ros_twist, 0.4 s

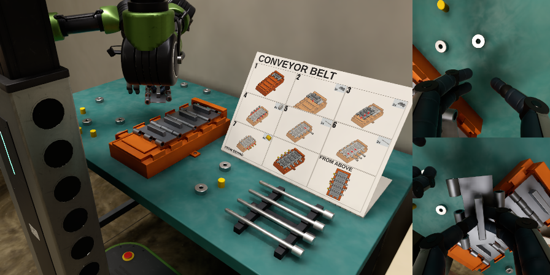R 275 12 987, 1 0 -100, 76 -65 0, 6, tips 0 -13 144, 12 10 146, -12 10 146. L 277 136 955, -16 -7 -98, 71 69 -17, 26, tips 0 22 146, 12 -21 147, -12 -21 146. Base. Camera -366 -756 1379, 65 58 -50, 67 -75 0

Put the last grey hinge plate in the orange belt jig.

right_twist: {linear: {x: -0.235, y: -0.131, z: -0.023}, angular: {x: -0.03, y: -0.09, z: 0.92}}
right_gripper: {position: 0.000}
right_thumb: {thumb_x: 0.000, thumb_y: 0.000, thumb_z: 0.000}
right_index: {index_x: 0.000, index_y: 0.000, index_z: 0.000}
right_middle: {middle_x: 0.000, middle_y: 0.000, middle_z: 0.000}
left_twist: {linear: {x: 0.263, y: -0.020, z: -0.031}, angular: {x: 0.04, y: -0.10, z: 0.21}}
left_gripper: {position: 0.034}
left_thumb: {thumb_x: 0.000, thumb_y: 0.007, thumb_z: 0.000}
left_index: {index_x: 0.000, index_y: -0.007, index_z: 0.000}
left_middle: {middle_x: 0.000, middle_y: -0.007, middle_z: 0.000}
cmd_vel: {linear: {x: 0.000, y: 0.000}, angular: {z: 0.000}}
